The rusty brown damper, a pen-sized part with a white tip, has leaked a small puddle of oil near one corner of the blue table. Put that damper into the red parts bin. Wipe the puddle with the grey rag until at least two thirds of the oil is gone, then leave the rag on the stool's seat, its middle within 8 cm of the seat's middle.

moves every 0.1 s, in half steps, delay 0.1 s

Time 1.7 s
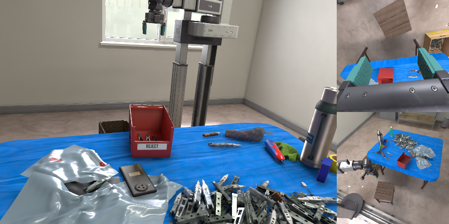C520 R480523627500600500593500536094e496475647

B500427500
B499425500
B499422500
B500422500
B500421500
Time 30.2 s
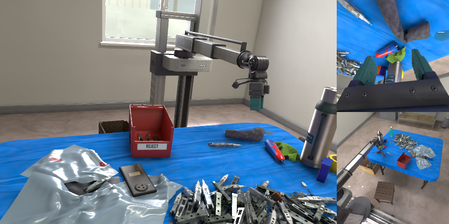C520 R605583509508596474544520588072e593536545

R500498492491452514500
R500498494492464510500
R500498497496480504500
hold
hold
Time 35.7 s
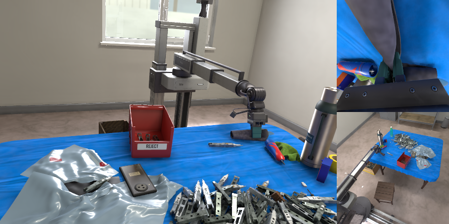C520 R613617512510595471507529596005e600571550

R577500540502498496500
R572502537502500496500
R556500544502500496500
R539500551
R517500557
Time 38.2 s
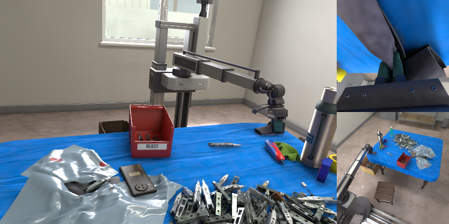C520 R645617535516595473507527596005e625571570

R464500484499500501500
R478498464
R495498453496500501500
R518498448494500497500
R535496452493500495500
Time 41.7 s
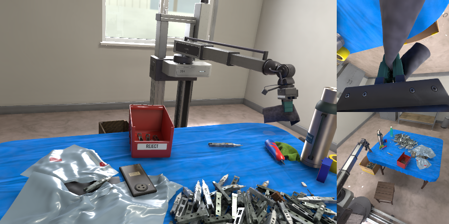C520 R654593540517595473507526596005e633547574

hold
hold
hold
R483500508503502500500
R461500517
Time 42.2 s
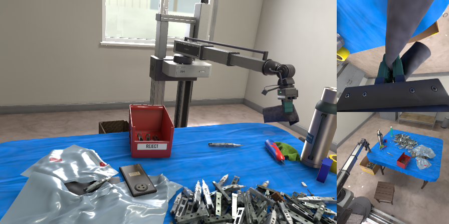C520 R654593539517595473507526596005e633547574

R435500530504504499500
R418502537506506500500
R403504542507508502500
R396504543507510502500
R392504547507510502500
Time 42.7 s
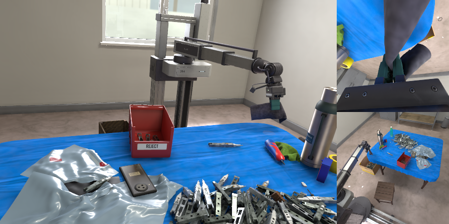C520 R639593546516596476511522597005e619547580

R389504547507510502500
R390504546507508502500
R392504547507508502500
R392502547507510502500
R390502549508510503500
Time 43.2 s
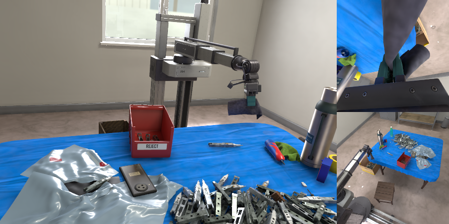C520 R612594557513597480518518597005e596547590

R392502547508510503500
R390502546508508503500
R390502546507510502500
R390502546507510502500
R390502549506510503500
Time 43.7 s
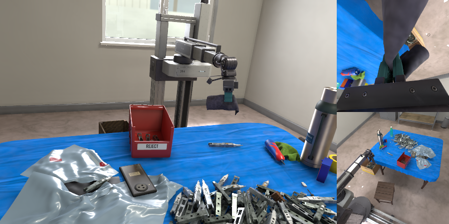C520 R586595569511598485524512596005e573547600

R390502549507508505500
R392502547508508503500
R392502544508510503500
R390502546507510502500
R392502547506510503500
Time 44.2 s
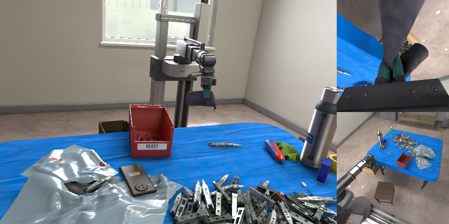C520 R559595580508599489531508595005e552547610

R392502547506510503500
R392502547507510505500
R389502547507510505500
R390502546507510505500
R389502547507510505500
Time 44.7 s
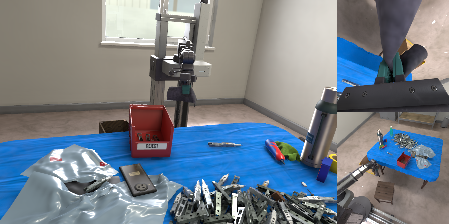C520 R533595591505600493538505592005e531547620

R390502546507510505500
R390500546507508505500
R390500546506508503500
R396500543506508503500
R403500539506510503500
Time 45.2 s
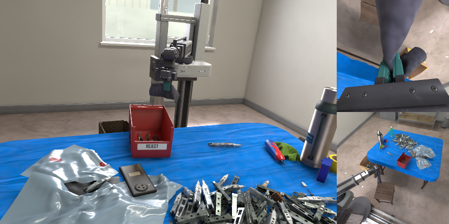C520 R506595603502600497545501589005e511547628

R422500530506508503500
R441500524504506504500
R467500514
hold
hold
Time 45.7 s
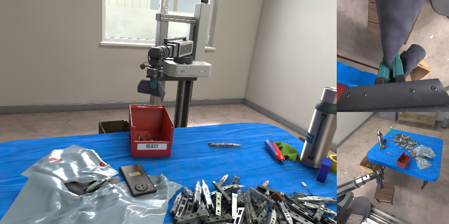C520 R489595610500600500549500587005e498547633

hold
R499500499
hold
R497500497
hold
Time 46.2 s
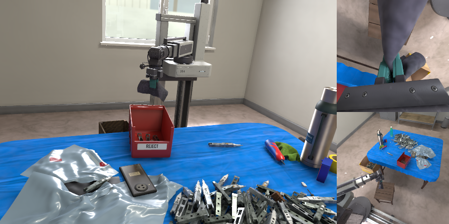C520 R489595610500600500549500587005e498547633

hold
hold
hold
hold
hold
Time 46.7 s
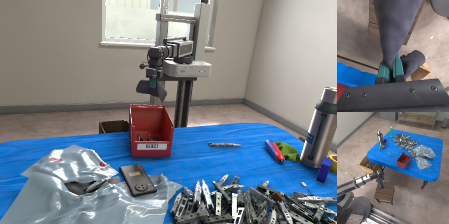C520 R489595610500600500549500587005e498547633

hold
hold
hold
hold
hold
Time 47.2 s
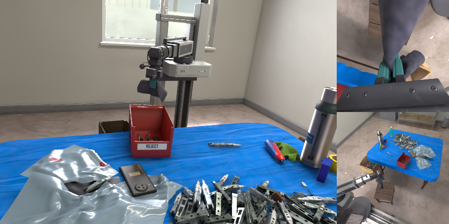C520 R489595610500600500549500587005e498547633

hold
R500504500
R500510500e500510500
R500518500e500518500
R500526500e500526500
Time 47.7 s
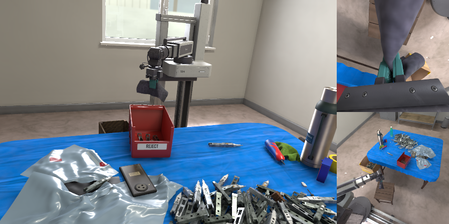C520 R489596610500600500549500587005e498547633

R500534500e499534501
R500540500e499542501
R500548500e500544500
R500554500e500548500
R500562500e500550500
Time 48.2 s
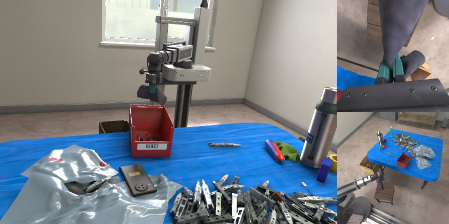C520 R489604610500600500549500587005e498556633

R500562500e500550500
R500562500e500550500
R500562500e500550500
R500564500e500550500
R500562500e500550500
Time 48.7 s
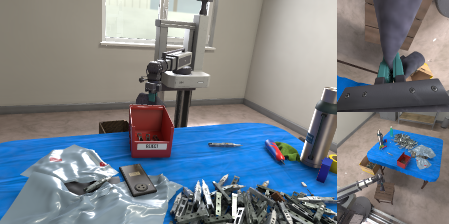C520 R489617610500600500549500587005e498568633

R500562500e500550500
R500562500e499550501
R500560500e499550501
R500562500e499550501
R500562500e500550500
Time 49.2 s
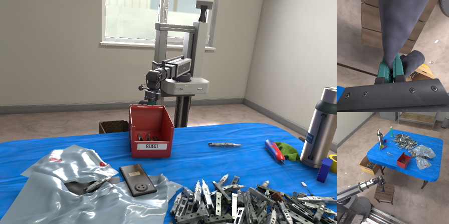C520 R489629610500600500549500587005e498581633

R500562500e500550500
R500564500e500550500
R500564500e500550500
R500564500e500550500
R500562500e499550501
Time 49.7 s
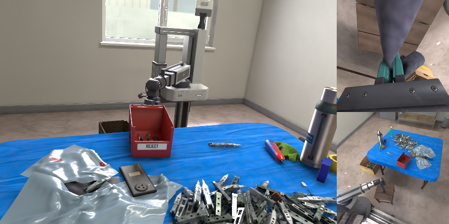C520 R489642610500600500549500587005e498593633

R500562500e499550501
R500562500e499550501
R500562500e500550500
R500562500e500550500
R500564500e500550500
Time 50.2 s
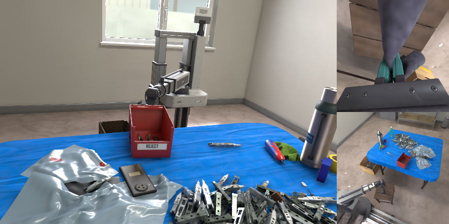C520 R489654610500600500549500587005e498606633

R500564500e500550500
R500564500e500550500
R500562500e499550501
R500564500e499550501
R500562500e499550501
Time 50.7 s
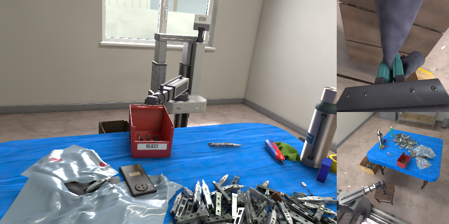C520 R489667610500600500549500587005e498618633

R500564500e500550500
R500564500e500550500
R500562500e500550500
R500562500e500550500
R500558500e499550501
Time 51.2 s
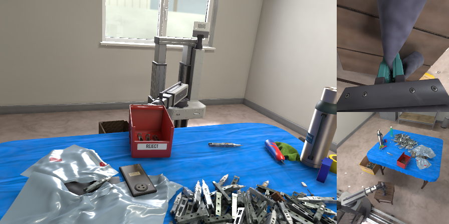C520 R489679610500600500549500587005e498631633

R500550500e500550500
R500540500e500540500
R500528500e500528500
R500516500e500516500
hold
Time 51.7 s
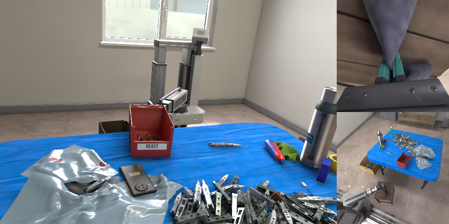C520 R489690610500600500549500587005e498641633

hold
hold
hold
hold
R500500500500500500540
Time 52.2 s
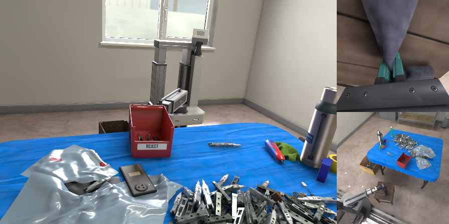C520 R489691610500600500549500587005e498642633

R500500500500500500540
R500500500500500500540
R500500500500502500540
R500500500500502500540
R500500500500500500537
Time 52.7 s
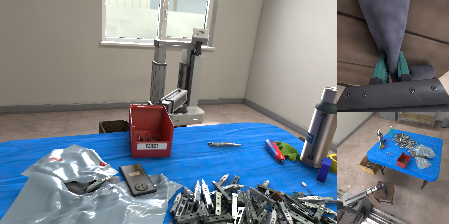C520 R489691610500600500549500587023e498642633

hold
hold
hold
hold
hold
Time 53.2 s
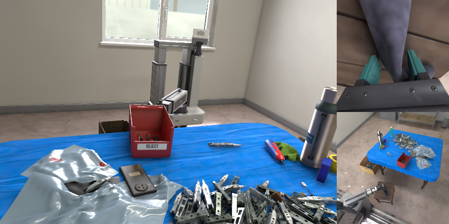C520 R489691610500600500549500587060e498642633

hold
hold
hold
hold
hold
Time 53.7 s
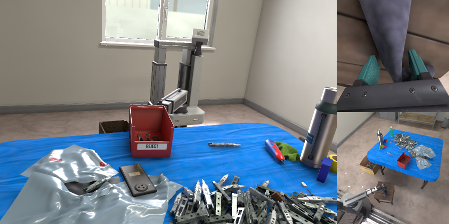C520 R489691610500600500549500587060e498642633

R501500501
hold
hold
hold
hold
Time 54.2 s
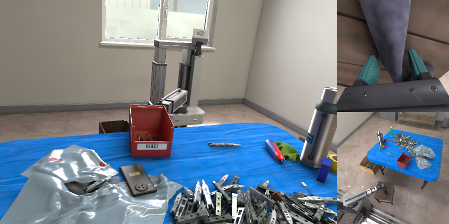C520 R489691610500600500549500587060e498642633

R500490500e500490500
R500474500e500474500
R500456500e500458500
R500442500e500452500
R500434500e500448500
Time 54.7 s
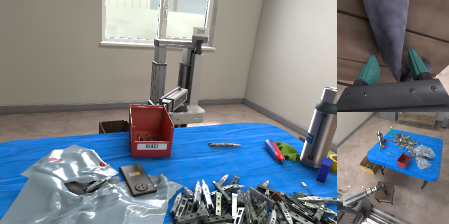C520 R489687610500600500549500587060e498638633

R500438500e500450500
R500436500e500450500
R500436500e500450500
R500438500e500452500
R500444500e500450500
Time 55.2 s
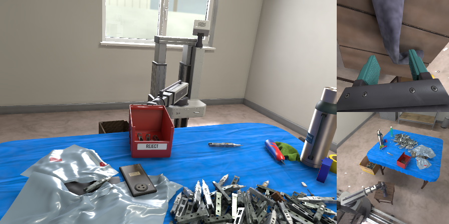C520 R489674610500600500549500587060e498625633

R500456500e500456500
hold
hold
hold
hold
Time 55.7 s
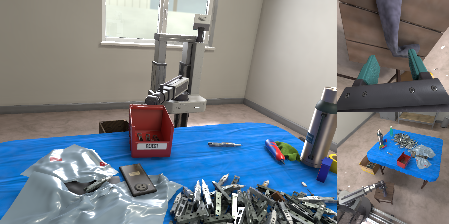C520 R489666610500600500549500587060e498617633

hold
hold
hold
hold
hold
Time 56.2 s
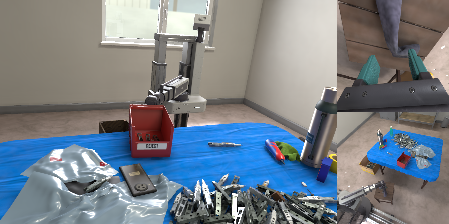C520 R489666610500600500549500587060e498617633

hold
hold
hold
hold
hold
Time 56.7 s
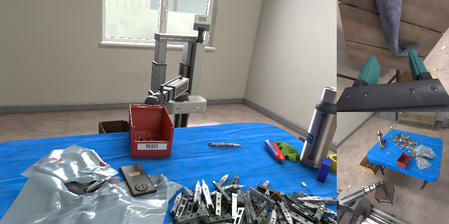C520 R489666610500600500549500587060e498617633

hold
hold
hold
hold
hold
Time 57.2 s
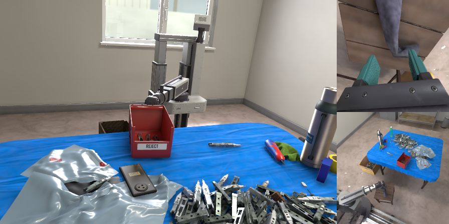C520 R489666610500600500549500587060e498617633

done
